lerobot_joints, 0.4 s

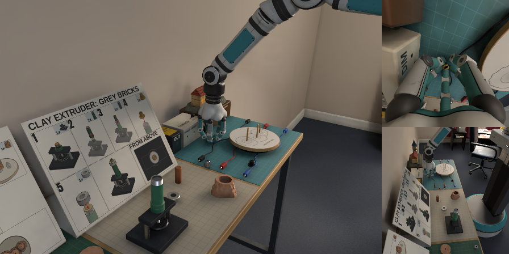R joints 10 74 67 0 39 -144, 688 -115 19, 0 0 -100, -69 72 0, 12, tips 0 -13 146, 14 -5 147, 8 12 147, -8 11 147, -13 -4 147. Torso joints 855. Camera 356 998 584, 32 -85 -41, -93 -36 2
{"j1.pos": 10.4, "j2.pos": 73.9, "j3.pos": 66.9, "j4.pos": 0.0, "j5.pos": 39.0, "j6.pos": -144.2, "grip.pos": 7, "thumb_x.pos": 0.0, "thumb_y.pos": -12.9, "thumb_z.pos": 146.3, "index_x.pos": 14.3, "index_y.pos": -4.5, "index_z.pos": 147.4, "middle_x.pos": 8.3, "middle_y.pos": 11.9, "middle_z.pos": 146.7, "ring_x.pos": -8.2, "ring_y.pos": 11.5, "ring_z.pos": 147.2, "little_x.pos": -12.7, "little_y.pos": -4.2, "little_z.pos": 147.3, "t1.pos": 855.0}

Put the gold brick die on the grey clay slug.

{"j1.pos": 10.4, "j2.pos": 70.6, "j3.pos": 69.4, "j4.pos": -0.1, "j5.pos": 39.7, "j6.pos": -144.2, "grip.pos": 0, "thumb_x.pos": 0.0, "thumb_y.pos": -4.1, "thumb_z.pos": 141.5, "index_x.pos": 0.2, "index_y.pos": -0.5, "index_z.pos": 139.3, "middle_x.pos": 0.8, "middle_y.pos": 1.3, "middle_z.pos": 139.6, "ring_x.pos": -0.1, "ring_y.pos": 0.3, "ring_z.pos": 139.4, "little_x.pos": 0.3, "little_y.pos": -0.2, "little_z.pos": 139.3, "t1.pos": 855.1}
